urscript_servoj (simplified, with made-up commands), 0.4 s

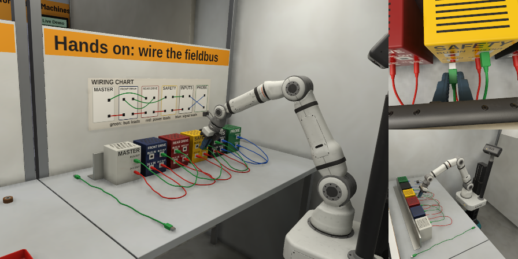R joints 3 24 94 -2 34 3, 706 -42 101, 47 -5 -88, -9 -100 1, 14. Torso joints 382. Base. Camera -142 1169 510, 59 -78 -21, -79 -61 6
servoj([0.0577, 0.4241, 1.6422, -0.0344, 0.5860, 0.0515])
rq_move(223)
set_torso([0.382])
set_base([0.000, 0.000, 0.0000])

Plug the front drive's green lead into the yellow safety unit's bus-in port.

servoj([0.0584, 0.4383, 1.6208, -0.0307, 0.5945, 0.0464])
rq_move(255)
